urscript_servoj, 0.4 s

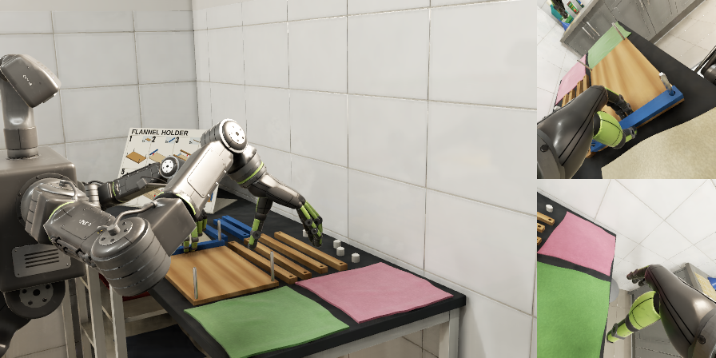R joints 73 85 -45 121 -107 92 -130, 409 -409 193, 0 0 -100, 94 -34 0, 96, tips 15 -12 123, 21 106 124, 4 106 125, -13 107 122, -28 104 102. L joints 51 43 -44 106 92 -83 -42, 421 130 29, 0 -2 -100, 4 100 -2, 17, tips 16 -30 124, 24 -62 126, 6 -62 125, -10 -43 56, -22 -42 51. Torso joints 305. Base. Camera -142 -1356 549, 47 86 -21, 87 -49 -3
servoj([1.2669, 1.4854, -0.7879, 2.1045, -1.8698, 1.6060, -2.2619]) # right
rq_move(0) # right
set_thumb([0.015, -0.012, 0.123]) # right
set_index([0.021, 0.106, 0.124]) # right
set_middle([0.004, 0.106, 0.125]) # right
set_ring([-0.013, 0.107, 0.122]) # right
set_little([-0.028, 0.104, 0.102]) # right
servoj([0.8908, 0.7533, -0.7765, 1.8430, 1.6131, -1.4549, -0.7364]) # left
rq_move(210) # left
set_thumb([0.016, -0.030, 0.124]) # left
set_index([0.024, -0.062, 0.126]) # left
set_middle([0.006, -0.062, 0.125]) # left
set_ring([-0.010, -0.043, 0.056]) # left
set_little([-0.022, -0.042, 0.051]) # left
set_torso([0.305])
set_base([0.000, 0.000, 0.0000])

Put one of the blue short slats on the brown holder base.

rq_move(178) # left
set_thumb([0.016, -0.023, 0.124]) # left
set_index([0.024, -0.070, 0.126]) # left
set_middle([0.006, -0.070, 0.125]) # left
set_ring([-0.010, -0.042, 0.058]) # left
set_little([-0.022, -0.041, 0.052]) # left
set_base([0.000, 0.000, -0.0001])
